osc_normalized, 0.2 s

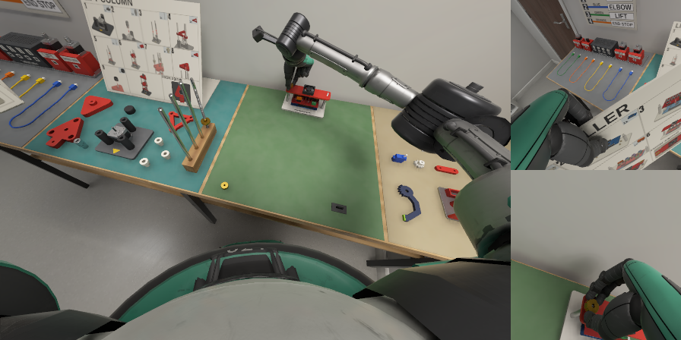R 660 -192 934, 5 -2 -100, 81 -58 5, 14, tips 14 32 124, 24 60 125, 6 61 125, -10 42 56, -22 41 51. L 344 626 1323, 7 -27 -96, -79 -60 11, 0, tips 16 -35 125, 20 -48 125, 4 -47 124, -12 -45 121, -27 -48 109. Base. Head -6 56. Camera 108 -7 1314, 49 -6 -87, -10 -99 1

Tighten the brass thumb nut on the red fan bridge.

[0.001, -0.003, 0.000, 0.001, -0.001, -0.532, 1.00, 0.000, 0.000, 0.000, 0.000, 0.000, 0.000, 0.000, 0.000, 0.000, 0.000, 0.000, 0.000, 0.000, 0.000, 0.000, 0.000, 0.000, 0.000, 0.000, 0.000, 0.000, 0.99, 0.000, 0.000, 0.000, -0.003, 0.003, -0.008, 0.000, 0.000, 0.000, 0.000, 0.000, 0.000, 0.000, 0.000, 0.000, 0.000, 0.000, 0.000, 0.000, 0.000]
